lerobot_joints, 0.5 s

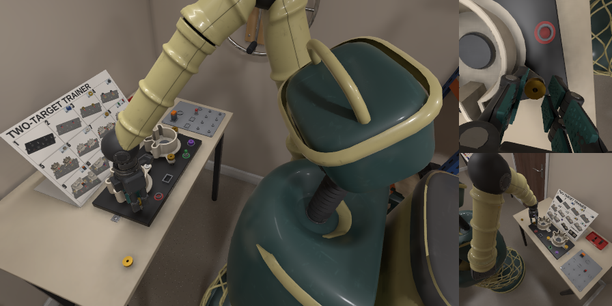R joints 156 -3 37 123 -20 -37 159, 516 72 78, 0 0 -100, -95 30 0, 30. Torso joints 420. Base. Camera 101 324 737, 31 -64 -70, -85 -51 9
{"j1.pos": 155.8, "j2.pos": -3.0, "j3.pos": 37.3, "j4.pos": 122.9, "j5.pos": -19.9, "j6.pos": -37.5, "j7.pos": 159.0, "grip.pos": 27, "t1.pos": 420.3, "forward.pos": 0.0, "left.pos": 0.0, "turn_left.pos": 0.0}

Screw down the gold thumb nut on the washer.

{"j1.pos": 153.5, "j2.pos": 0.1, "j3.pos": 39.6, "j4.pos": 122.8, "j5.pos": -26.5, "j6.pos": -39.4, "j7.pos": 147.7, "grip.pos": 27, "t1.pos": 420.3, "forward.pos": 0.2, "left.pos": 0.1, "turn_left.pos": 0.0}
